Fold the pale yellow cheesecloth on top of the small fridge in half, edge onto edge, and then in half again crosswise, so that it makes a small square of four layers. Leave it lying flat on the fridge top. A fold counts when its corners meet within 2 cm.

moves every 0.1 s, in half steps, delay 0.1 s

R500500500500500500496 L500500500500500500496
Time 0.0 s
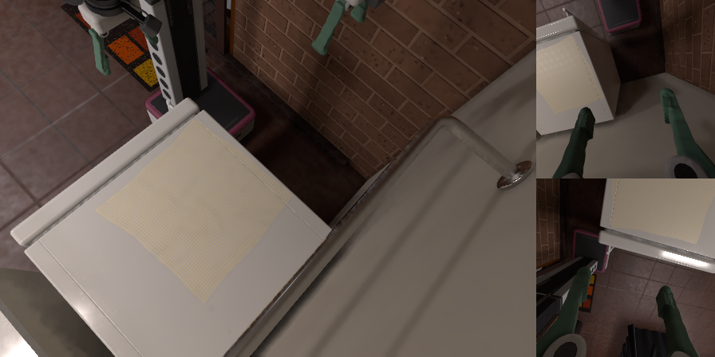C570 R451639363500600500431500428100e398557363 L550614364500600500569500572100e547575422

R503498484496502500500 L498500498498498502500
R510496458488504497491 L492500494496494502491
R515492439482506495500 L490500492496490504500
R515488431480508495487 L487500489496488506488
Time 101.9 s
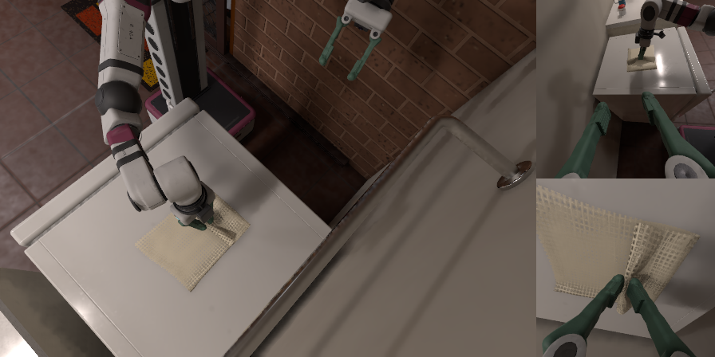C570 R489694290517597484568500574007e444654345 L555632358462562431413500549050e568641436

R483500481
R483500481
R483500481
R485500483
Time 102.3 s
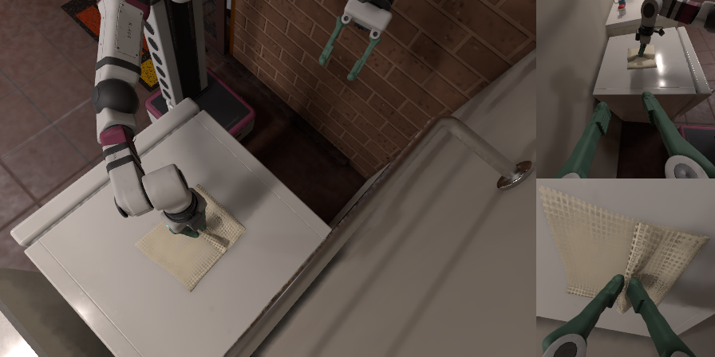C570 R485694285518597484568500574007e444652344 L555632358462562431413500549050e568641436

R485500483498500500500
R487502483
R487504485
R489504487498500498500
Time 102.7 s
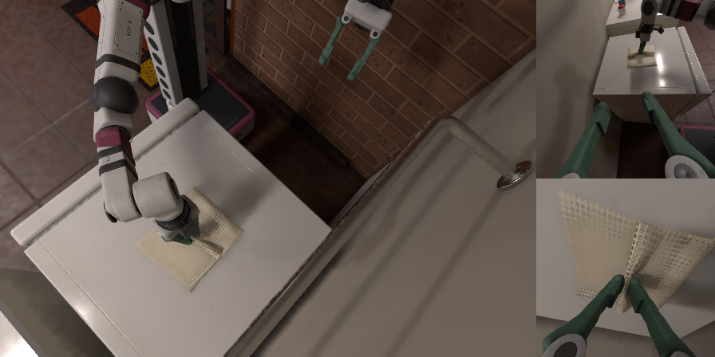C570 R482694282518597483568500574007e444649343 L555632358462562431413500549050e568641436

R491504488
R491504490
R491504490
R492504492
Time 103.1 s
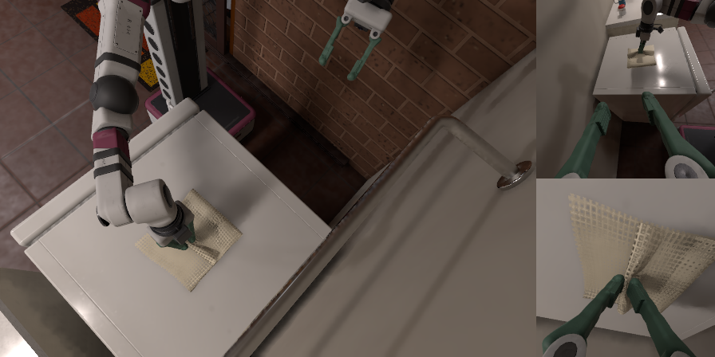C570 R480695279519597483568500574007e445648343 L555632358462562431413500549050e568641436

hold
hold
hold
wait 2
R498502498
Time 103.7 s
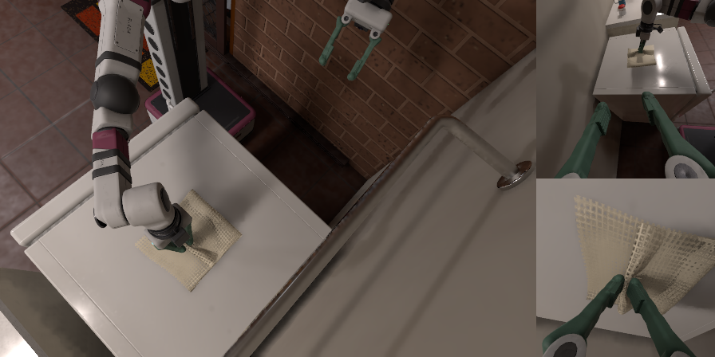C570 R479696278519597483568500574007e445647343 L555632358462562431413500549050e568641436

R496502494498500498500
R494502492
R492502492498500500500
R492500492496500500500
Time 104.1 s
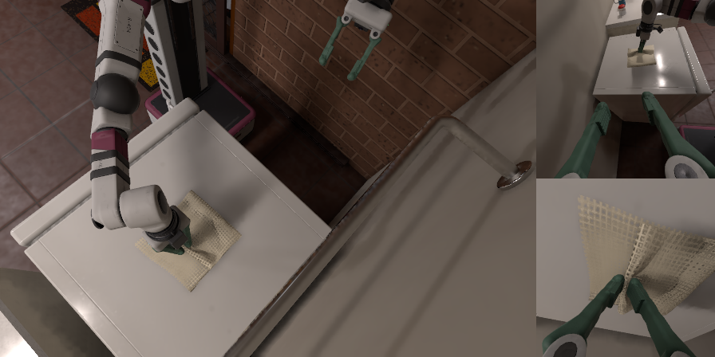C570 R478697276520596482568500574007e446646343 L555632358462562431413500549050e568641436

R491500490
R491502490498500500500
R491502490498500500500
R490502492496500500500
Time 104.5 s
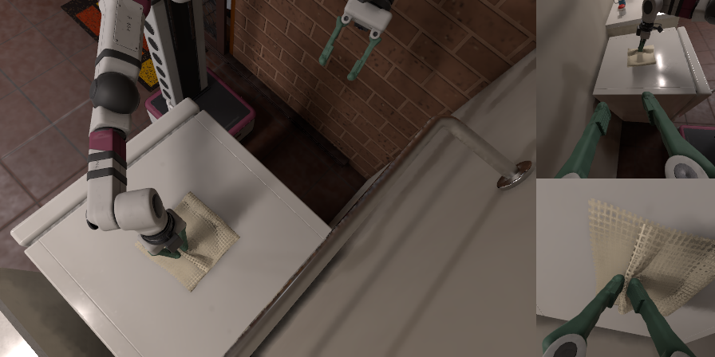C570 R476697274520596480568501574007e446644342 L555632358462562431413500549050e568641436

R492500492
R494500492
R494500494498500500500
hold
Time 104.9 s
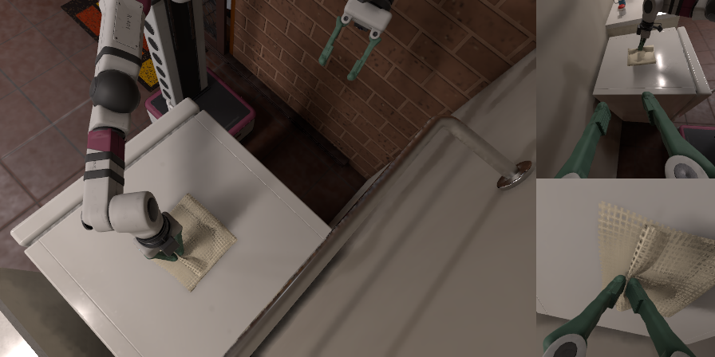C570 R474697272520596479568502574002e447642342 L555632358462562431413500549050e568641436

hold
hold
R500500500
hold
hold
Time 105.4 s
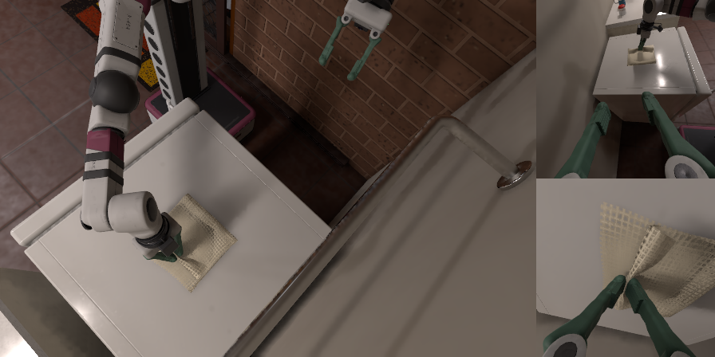C570 R474697272520595478568503574002e446643342 L555632358462562431413500549050e568641436

hold
hold
R500500500500500498509
hold
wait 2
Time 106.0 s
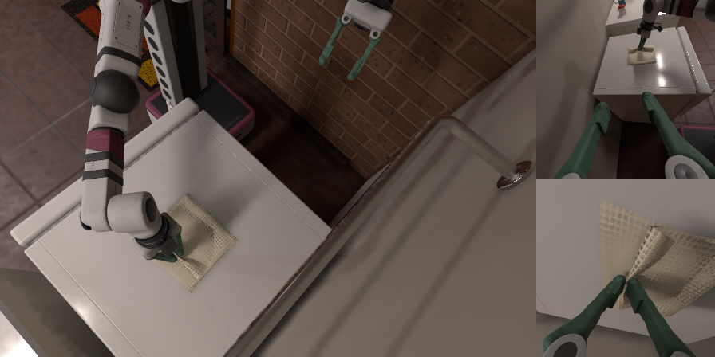C570 R474697272521595478568502574006e446643342 L555632358462562431413500549050e568641436

hold
hold
R500498500500500500507
R496498498498500500500
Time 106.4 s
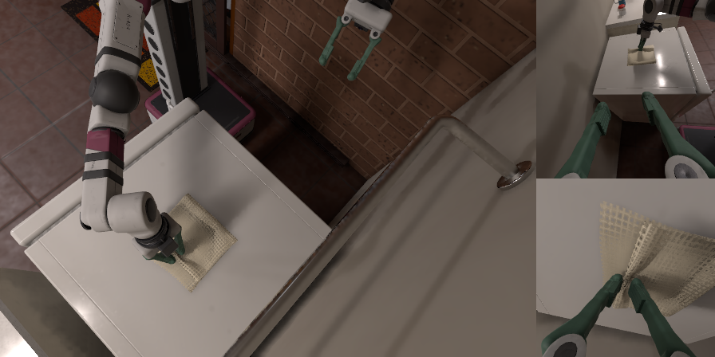C570 R474697272521595478568502574013e446642342 L555632358462562431413500549050e568641436

R492498494496500500511
R490500492496500500500
R491498490496500500512
R491498490496500500500
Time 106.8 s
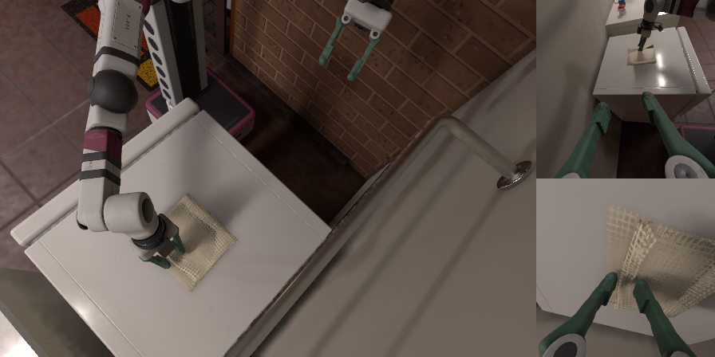C570 R472697270521595476568504573028e446643342 L555632358462562431413500549050e568641436

R491498490494500498509
R491498490494500498500
R489500489494500500500
R491498490494500500500
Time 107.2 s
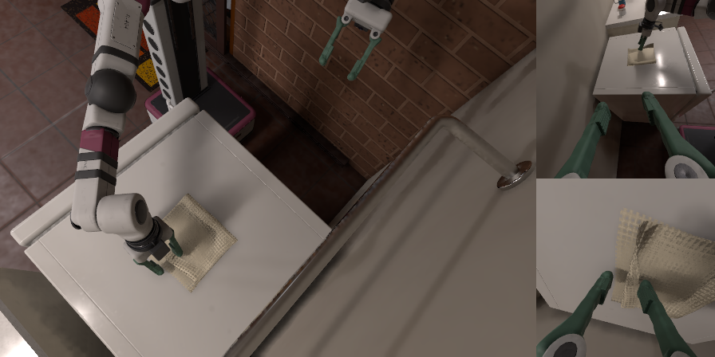C570 R470697268522593472568506573040e445642342 L555632358462562431413500549050e568641436

R491498490494500500500
R491496490494500498500
R489496489494500498500
R487496489494500500500
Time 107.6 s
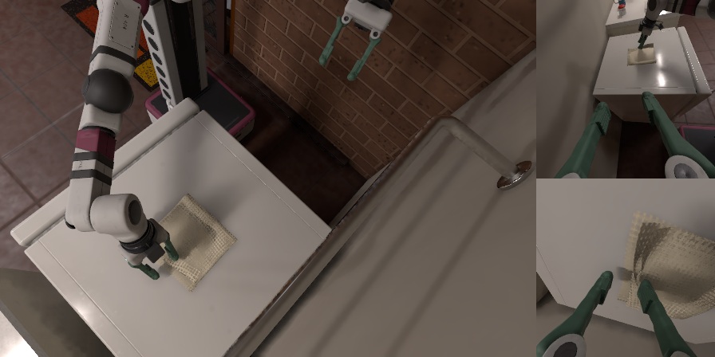C570 R468696266523592468568509573040e443642342 L555632358462562431413500549050e568641436

R489494489494500500500
R491492490
R491490490496500500500
R493484490
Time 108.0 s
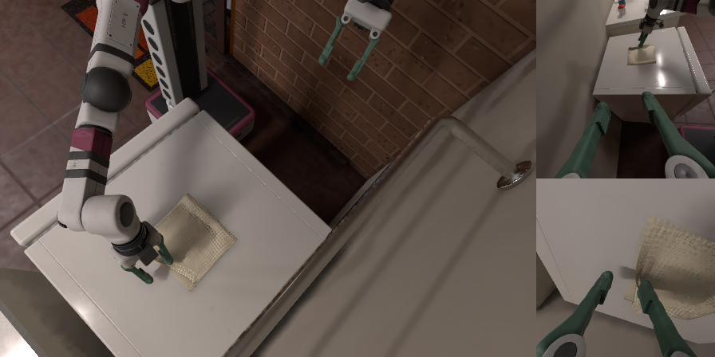C570 R465695263523591465568511573040e443640342 L555632358462562431413500549050e568641436

R492482494498500500507
R498480498e508476498
R500482500500500500518
R500476502502500498500
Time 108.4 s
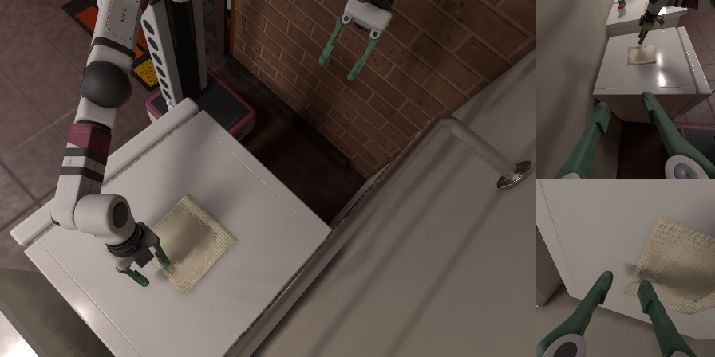C570 R464691262524590463568512573040e444635341 L555632358462562431413500549050e568641436

R500472502502500498529
R502468502502500498500
R504466504
R504464506502500498500e486504501
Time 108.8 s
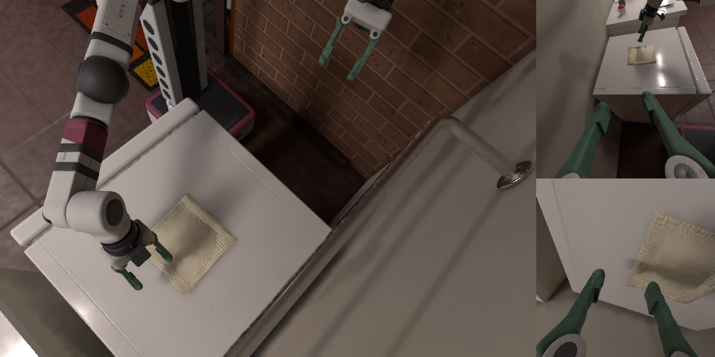C570 R464685262525590465568510573068e444632341 L555632358462562431413500549050e568641436

R503464510502500498500
R503466512502500498500
R505466510502500498500
R507464510502500498500
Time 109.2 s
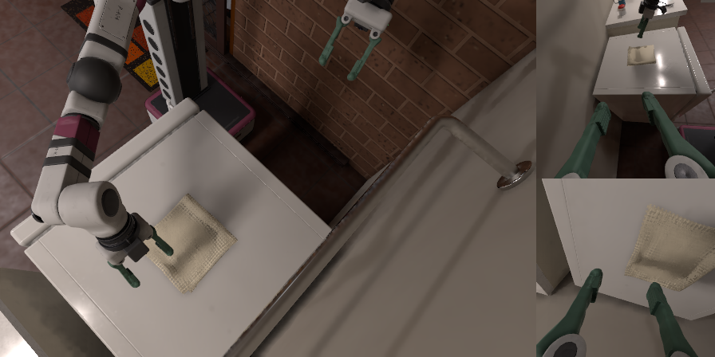C570 R465677264526590466568508573069e440634342 L555632358462562431413500549050e568641436

R507464512502500498500
R507468512502498498500
R507472512502498498500
R505476512502500498500
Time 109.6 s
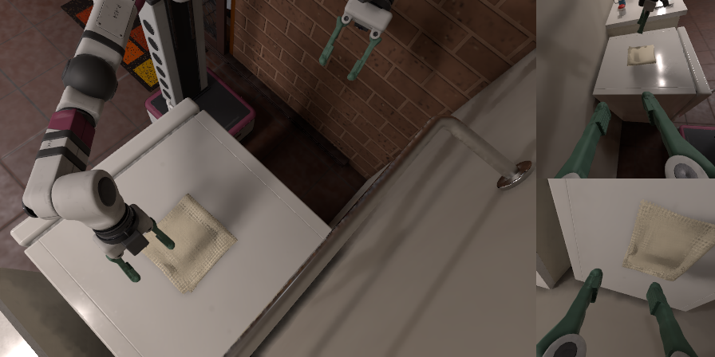C570 R467669267527590467568506573069e439632342 L555632358462562431413500549050e568641436

R503480510
R502488506
hold
hold
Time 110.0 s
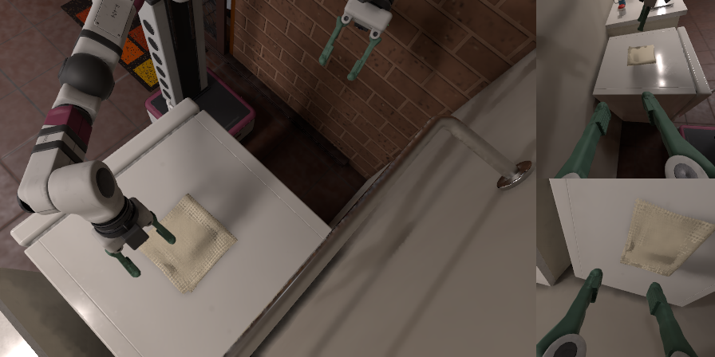C570 R468666268528591468568505573069e437632342 L555632358462562431413500549050e568641436

R494498506500500498530
R487494515
R481492525498500498500
R477490529498500496500
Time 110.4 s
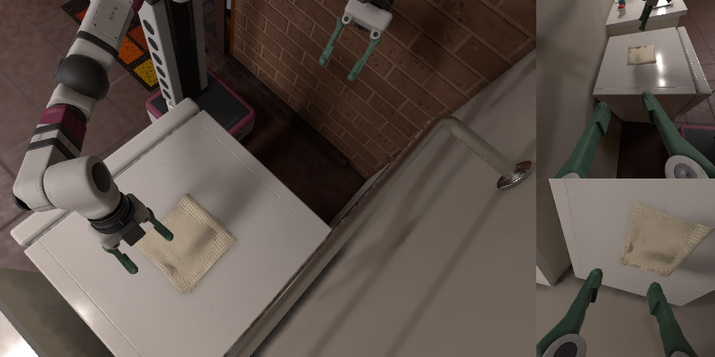C570 R466665270528590467568505573070e434634342 L555632358461562431413500549050e568641436

R474488531498498496500
R474488531498498496500
R474488531498500496500
R474486533498500496500
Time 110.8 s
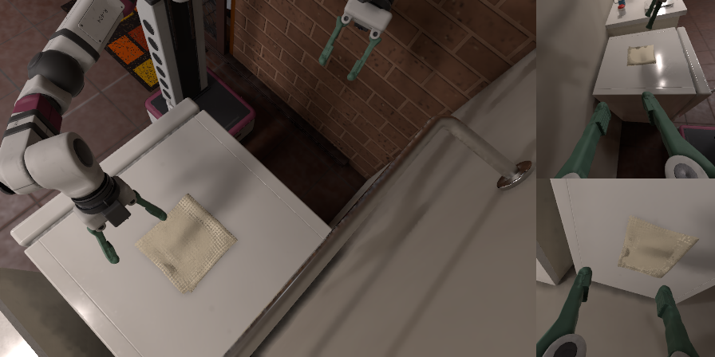C570 R460663277531589465568505573099e422637346 L555632358461562431413500549050e568641436

R474488531498498496500
R477490529
R481492525498500498500
R485492519498500498500
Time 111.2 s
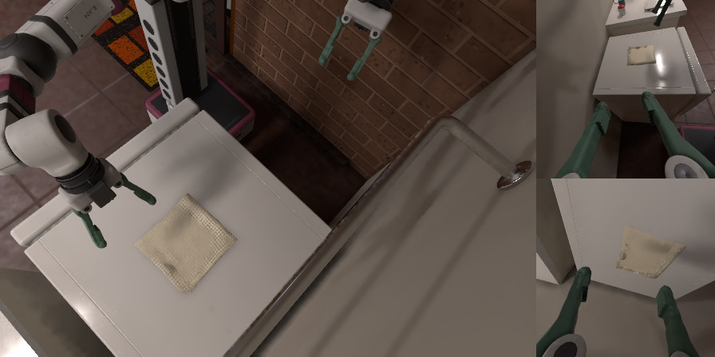C570 R455660284533587464568505573099e410633351 L555632358461562431413500549050e568641436

R491494512
hold
hold
hold
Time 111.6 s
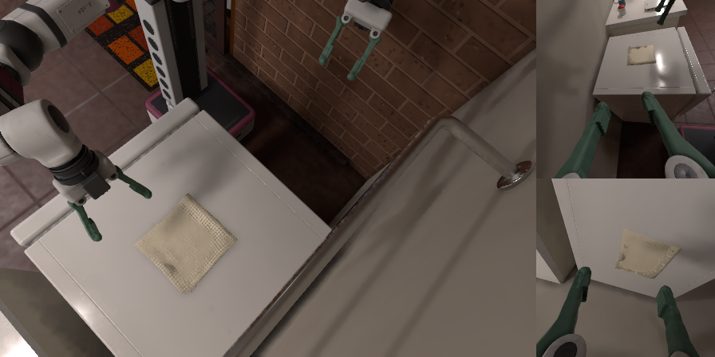C570 R453659286533587463568505574099e405630354 L555632358462562431413500549050e568641436

hold
hold
hold
R500500500
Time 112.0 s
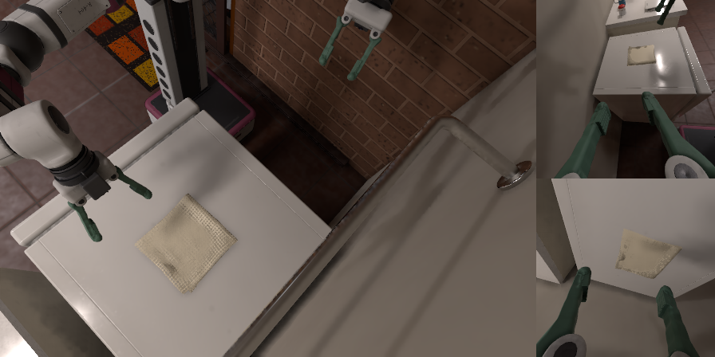C570 R453659286533587463568505574099e406630354 L555632358462562431413500549050e568641436

hold
hold
hold
hold
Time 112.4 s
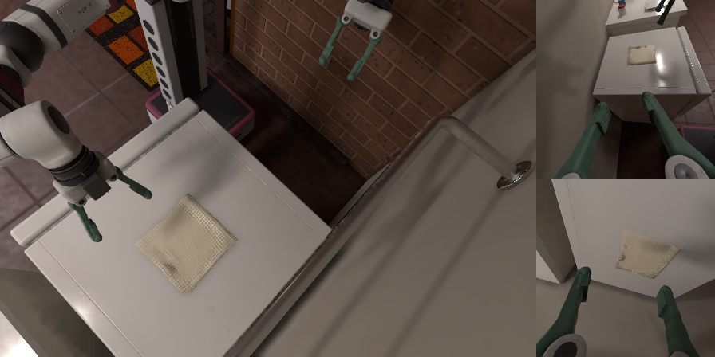C570 R453659286533587463568505574099e406630354 L555632358462562431413500549050e568641436

done
